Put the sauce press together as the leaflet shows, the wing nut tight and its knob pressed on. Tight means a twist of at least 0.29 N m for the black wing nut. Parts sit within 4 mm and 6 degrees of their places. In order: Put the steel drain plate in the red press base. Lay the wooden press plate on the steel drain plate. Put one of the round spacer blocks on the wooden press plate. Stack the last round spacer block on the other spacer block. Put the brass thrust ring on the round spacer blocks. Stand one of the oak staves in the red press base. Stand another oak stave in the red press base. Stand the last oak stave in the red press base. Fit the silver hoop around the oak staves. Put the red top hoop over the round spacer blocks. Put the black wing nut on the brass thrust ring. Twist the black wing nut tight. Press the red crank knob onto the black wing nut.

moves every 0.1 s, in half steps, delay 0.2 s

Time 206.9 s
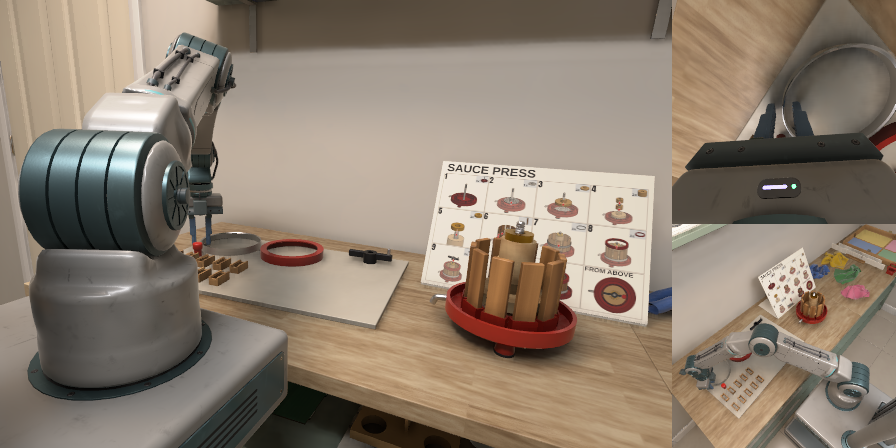C514 R413581502500600500594500535024e440480430

R500500500
hold
hold
hold
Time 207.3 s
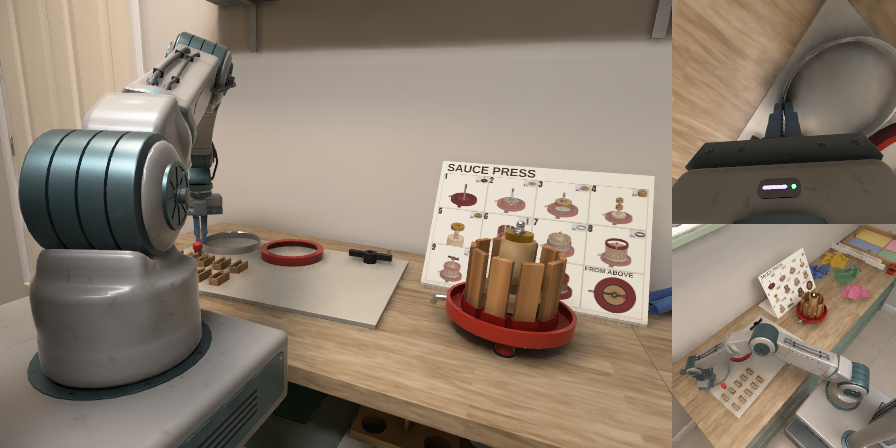C514 R413581502500600501594500535003e441480430

hold
R501482498
R501466498
R501454498
R500454500
R500458500
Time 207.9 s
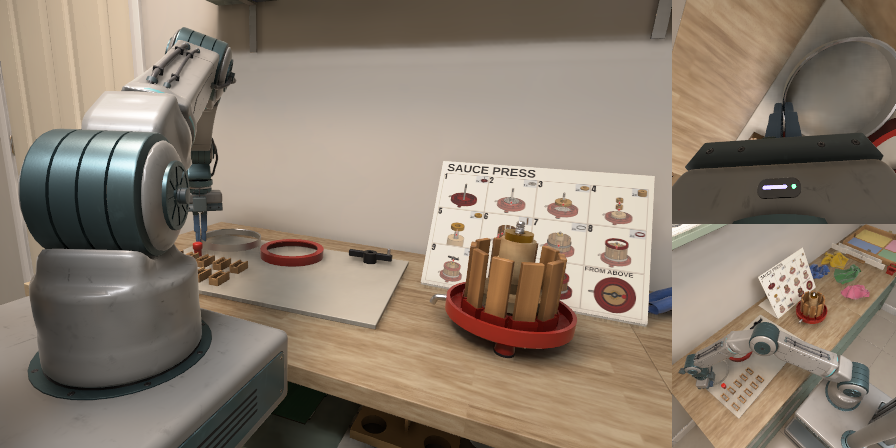C514 R413577502500600501594500535003e441478429

R503470499
R503484499
R502494501
hold
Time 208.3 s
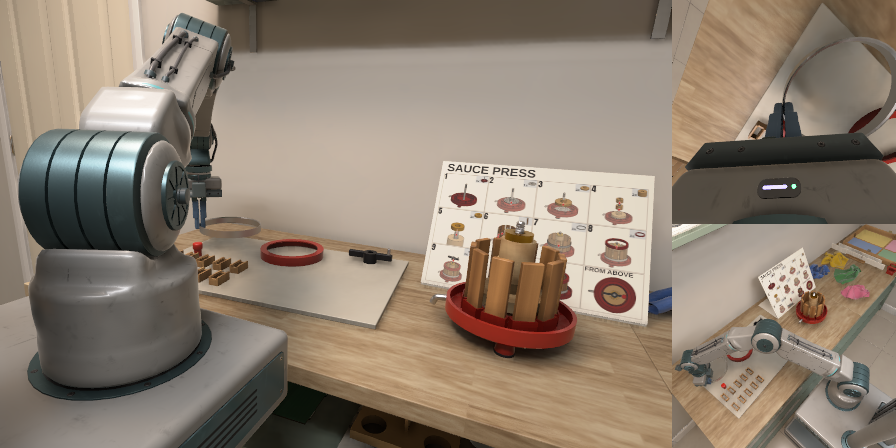C514 R413569502500600501594500535003e441474427

hold
hold
R502476501500502500500
R507454498500504500500
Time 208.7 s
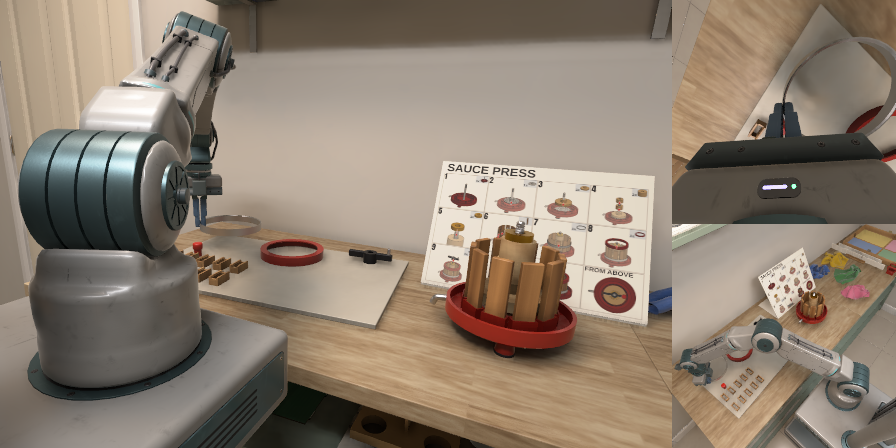C514 R413568502500600501594500535003e441473427

R527438490500510500500
R549436479500516500500
R569440464500520500500
R579446453498522499500
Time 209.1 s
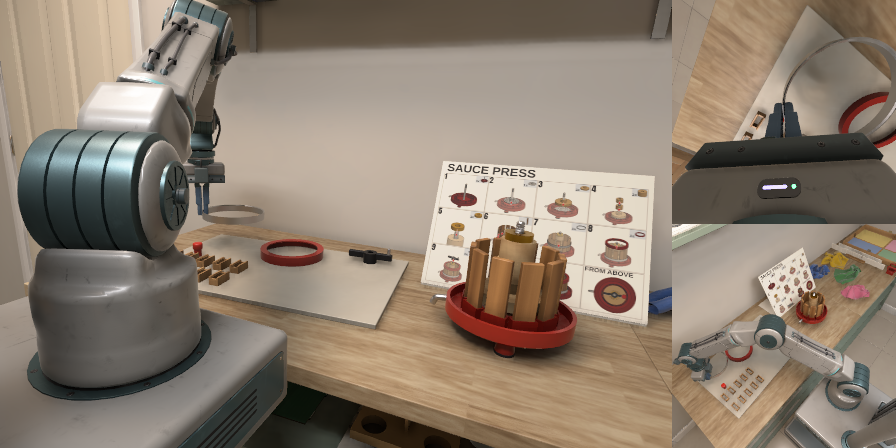C514 R417559501500600501595500530003e443469424

R585454448498522499500
R587462449498522499500
R589468450500522500500
R592472451500524500500
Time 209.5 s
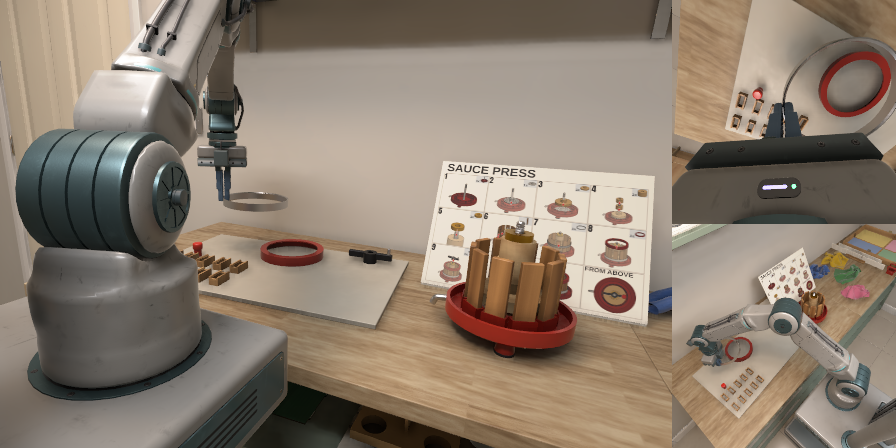C514 R434548491500600500599500514003e451455414

R595476450498524499500
R597480450498522499500
R596484452499522497500
R596484454501524498500
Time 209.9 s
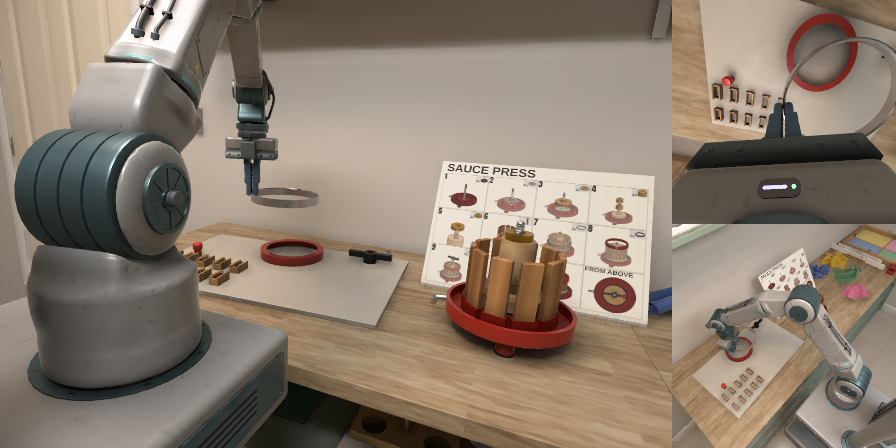C514 R454542480500600500600500497003e459445403

R596482452500524500500
R602482448498524499500
R601486450498522499500
R598488455500522500500e532490468
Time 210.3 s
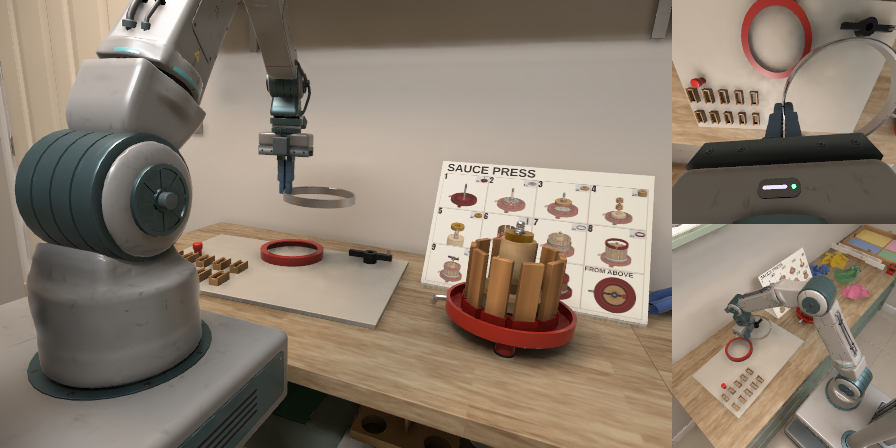C514 R475539470500600500598500479003e465439394

R596486459500524500500
R598480459500524500500
R598480459499524497500
R599482457499524497500
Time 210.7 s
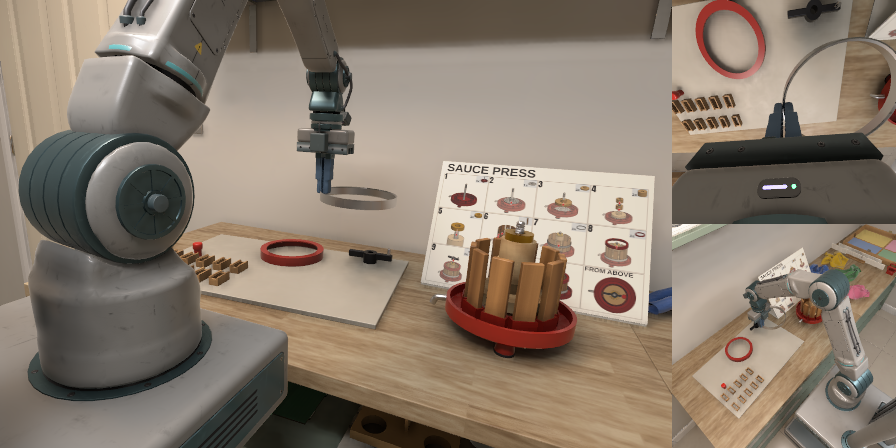C514 R497536460500600500593500462003e471436386

R598484455500524500500
R596484452500524500500
R594482453500526500500
R591482457499526497500
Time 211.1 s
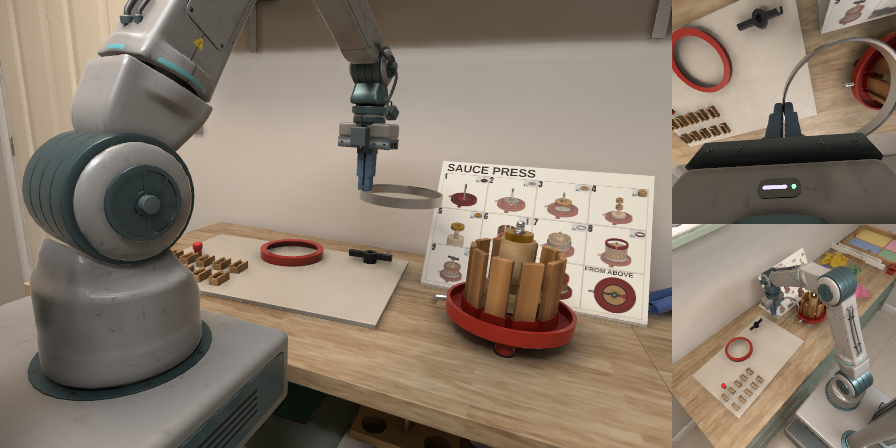C514 R518532450500600500584500446003e476436382

R592486457499524497500
R594494453500524500500
R596506452500526500500
R596520454500526500500
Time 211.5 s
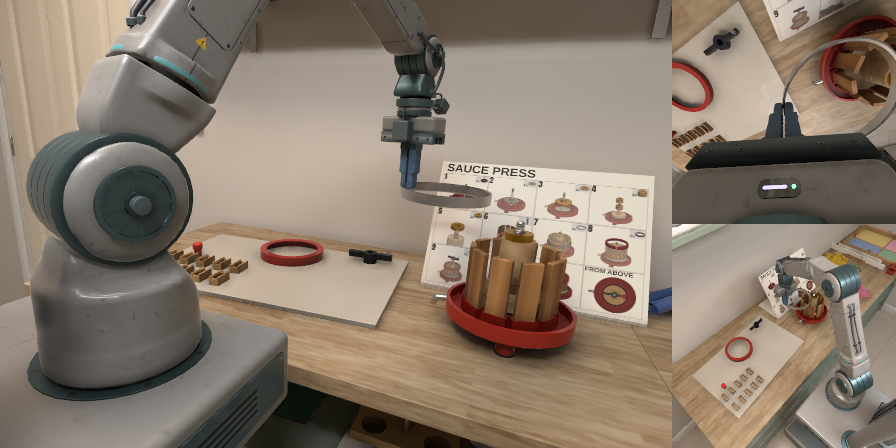C514 R538529441500600500573500431003e482437380

R592538459500524500500
R586550464501522498500
R568548468499518497500
R546538477499512497500
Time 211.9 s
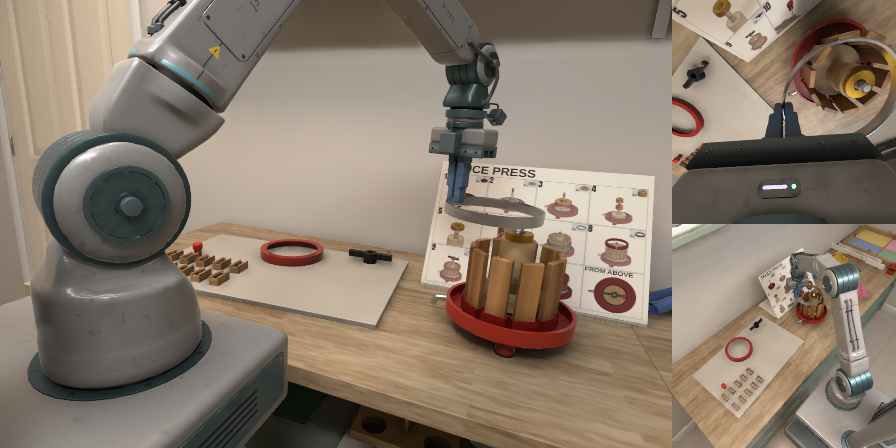C514 R558534431500600500558500419003e492442380

R525530487
R511524493500502500500
R501514498
R500506500
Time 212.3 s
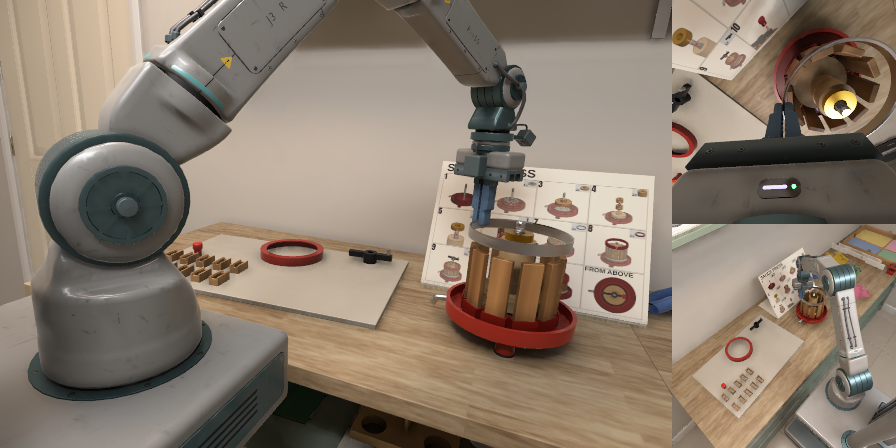C514 R567543427500600500552500415003e500448382

hold
R500500500
hold
hold
hold
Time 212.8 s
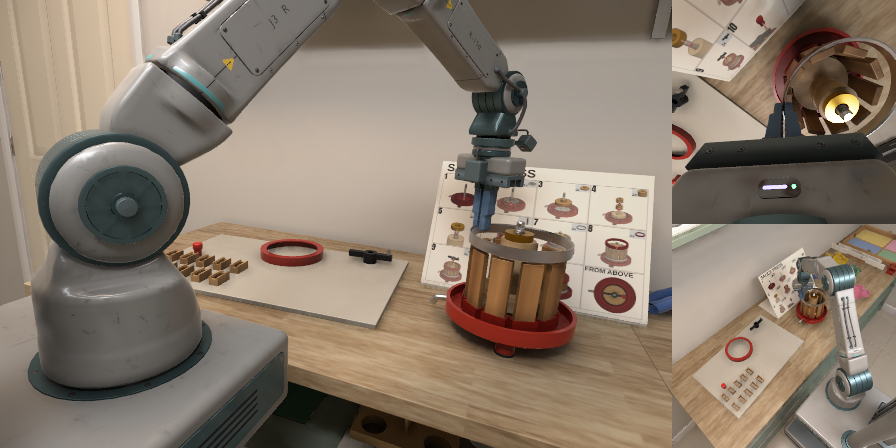C514 R567544427500600500552500415003e501449382

hold
R498502499
R498506499
R498510499
R498510499
R498510499
R499512502
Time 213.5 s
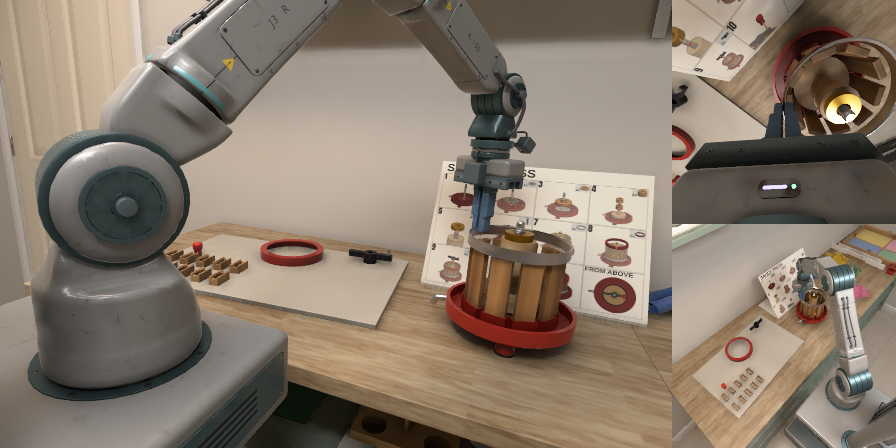C514 R567545427500600500552500415003e501449382

R499510502
hold
hold
hold
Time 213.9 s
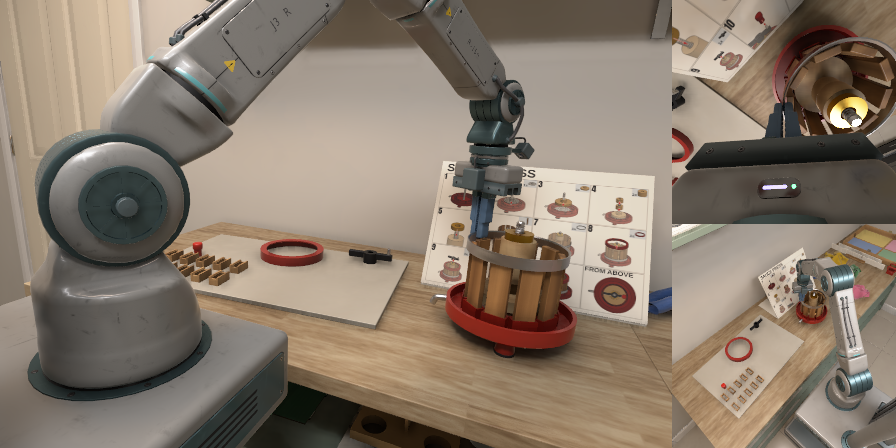C514 R567548427500600500552500415003e501450383

R499500502
R496500505
R495498509
R494498511
R495502509
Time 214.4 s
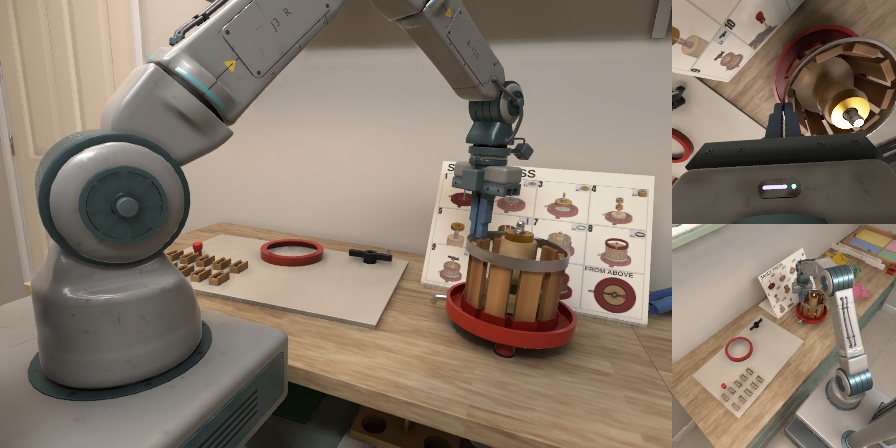C514 R566548427500600500552500415003e501450383

R496506505
R497508503
R497510501498500499500
R499512497495500496500
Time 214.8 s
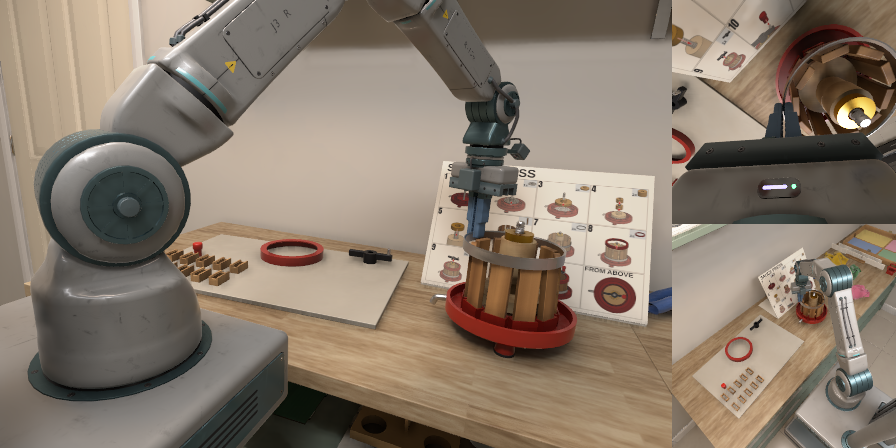C514 R566548429501600499552499415003e501450384

R501510496493500496500
R504506495493500496500
R504506493491500495500
R504508493491500495500
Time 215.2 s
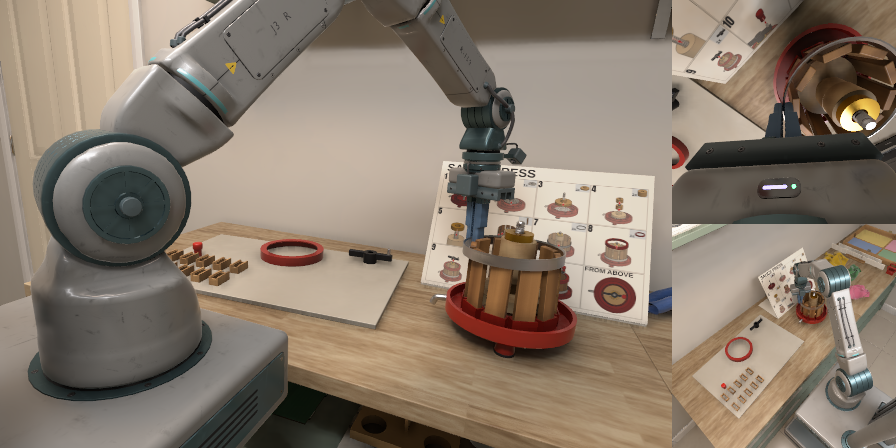C514 R566551428503600496552495415003e500451386

R503510497491500495500
R503510497493500496500
R501512498
R501512498499500497500
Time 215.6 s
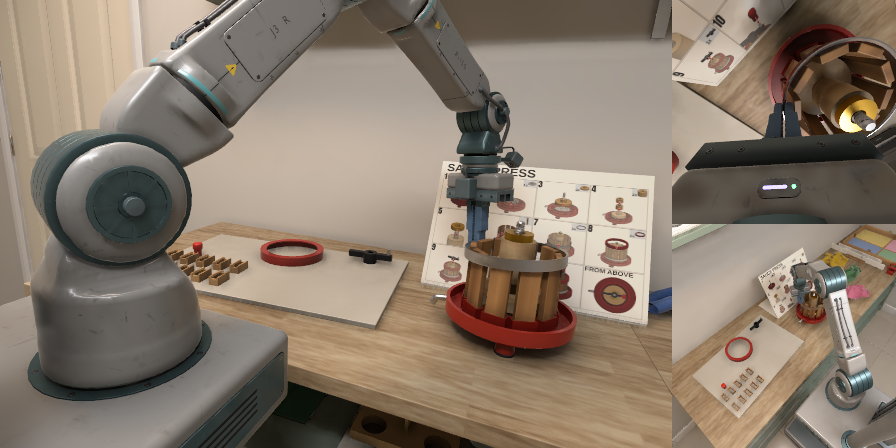C514 R566552427506599490552488415003e500452388

R501512498498500499500
R501512498
R499512497500500500500
R499512497504500501500
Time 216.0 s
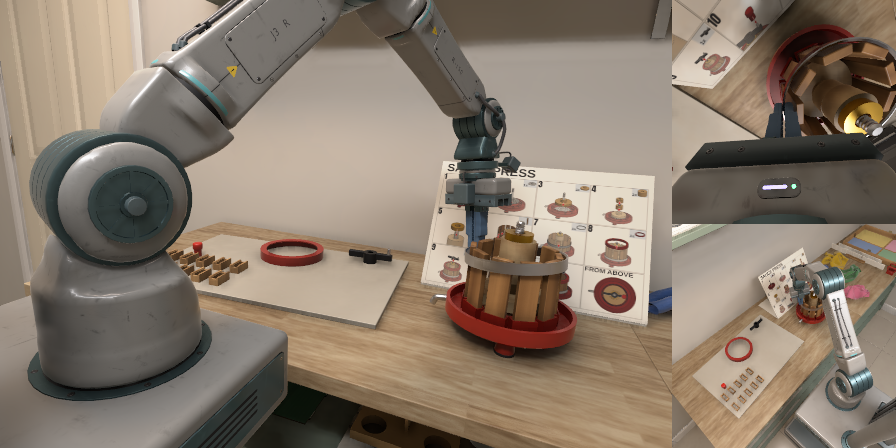C514 R566555427508599488552486416003e500453390

R498512499507500504500
R499512502507500504500
R499514502507500504500
R499514502507500504500
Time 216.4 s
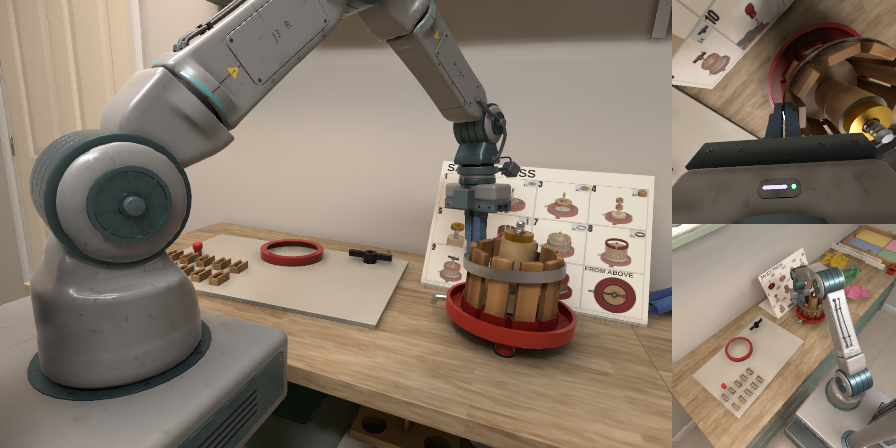C514 R566557427506599491552489415003e501454389

R502512501
R503510499502500501500
R501512498502500501500
R501512498
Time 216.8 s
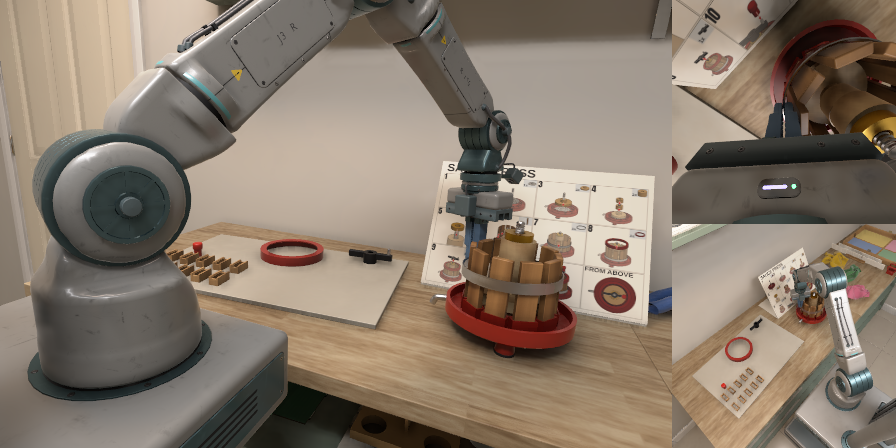C514 R566560428503600495552494415003e503455388

R503512499503500503500
R503512499
R503512499
R501512498502500501500
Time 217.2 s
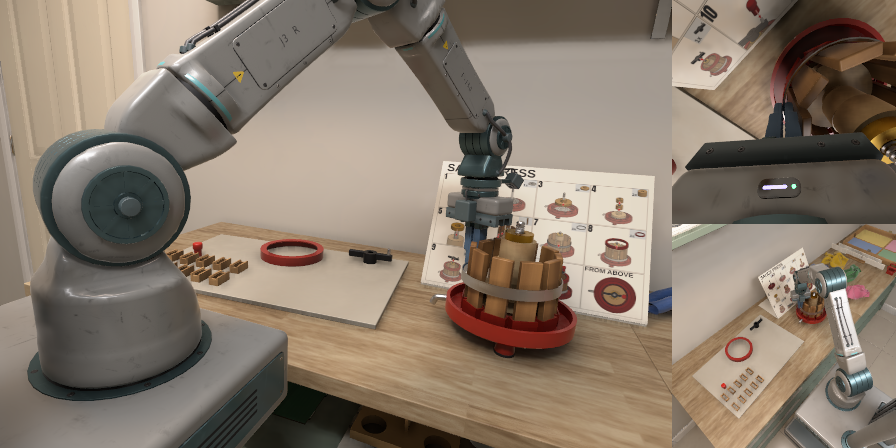C514 R566562428502600497552496415003e504456387

R501512498
R501510498
R501508498
hold
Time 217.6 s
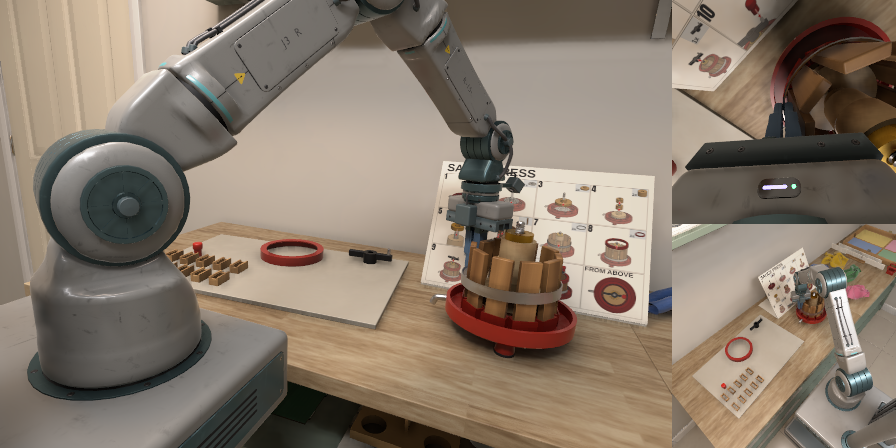C514 R566564428502600497552497415003e505456388

hold
R500504500502500501514
R499500502502500501506
R497482503
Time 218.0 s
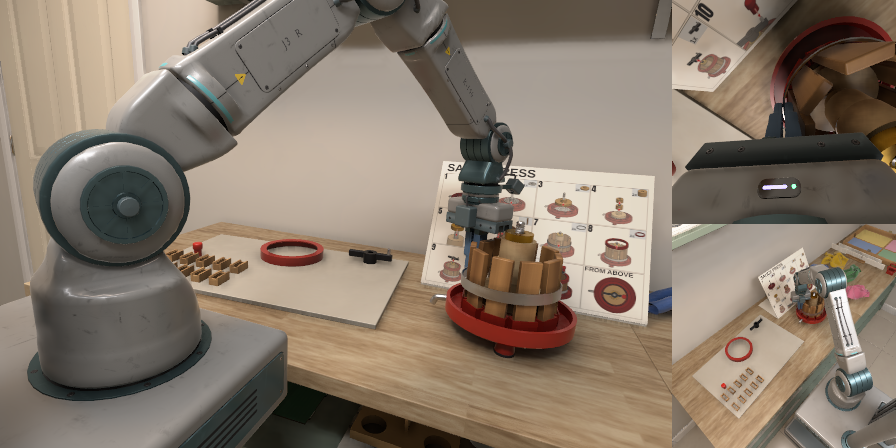C514 R566565428502600497552497415003e505457388

R501458498
R497438503
R498432506
R500436506
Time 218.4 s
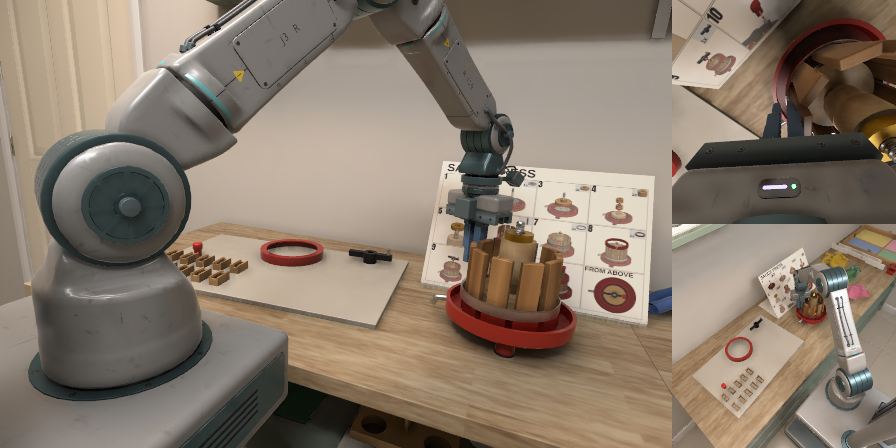C514 R566559428502600498552498415008e504455387

R497448508
R487468513
R471486518499498502500
R447502533499490502500
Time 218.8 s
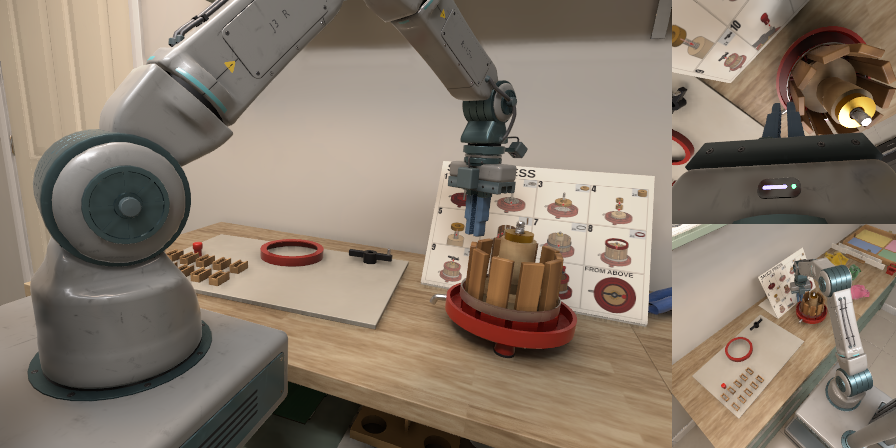C514 R565547430502600498552498415008e500450384

R426510545500484500505
R416512554500480500500
R416510556500480500500
R413510557502480501500e472492514
